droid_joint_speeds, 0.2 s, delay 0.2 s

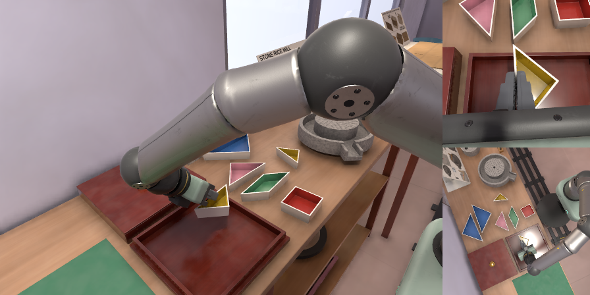R joints -50 53 -27 82 -15 73 -57, 540 186 104, -3 -69 -73, -100 -4 8, 2. Torso joints 495. Base. Camera 152 530 554, 60 -60 -52, -73 -69 -5

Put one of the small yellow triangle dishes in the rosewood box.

[0.04, 0.24, 0.06, -0.43, 0.06, 0.24, 0.04, 1.00, 0.000, 0.000, 0.000, 0.00]
